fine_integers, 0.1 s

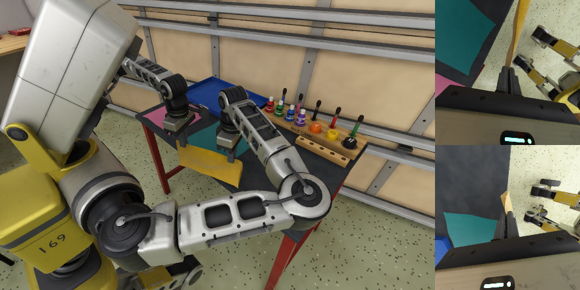R 398 -130 165, 0 0 -100, -94 -33 0, 2. L 338 40 165, 0 0 -100, -94 -33 0, 2. Base. Camera 39 -454 648, 51 55 -66, 72 -70 -3
39827,-12986,16525,25612,-18168,-21,235,33770,4002,16535,25608,-18190,-37,233,0,0,0

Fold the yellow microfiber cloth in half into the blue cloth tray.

39835,-12886,16525,25621,-18165,-10,424,33771,4010,16540,25686,-18077,-39,406,1,0,1109
